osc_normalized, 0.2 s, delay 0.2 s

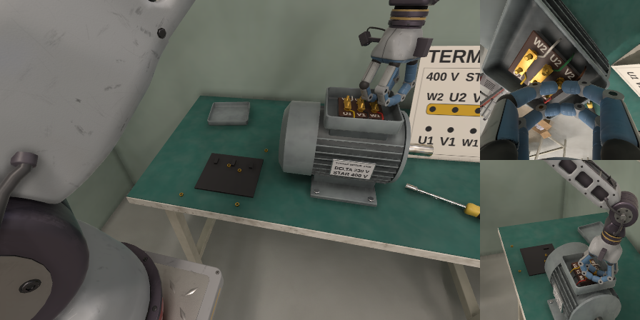R 771 -369 227, -21 2 -98, 71 -69 -16, 5, tips 18 -10 131, 18 11 131, -18 6 130, -18 -6 130. Base. Camera 225 -215 535, 70 23 -68, 25 -96 -7

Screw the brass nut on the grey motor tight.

[0.000, 0.000, 0.000, -0.001, -0.003, -0.023, 1.00, 0.000, 0.000, 0.000, 0.000, 0.000, 0.000, 0.000, 0.000, 0.000, 0.000, 0.000, 0.000, 0.000, 0.000, 0.000]
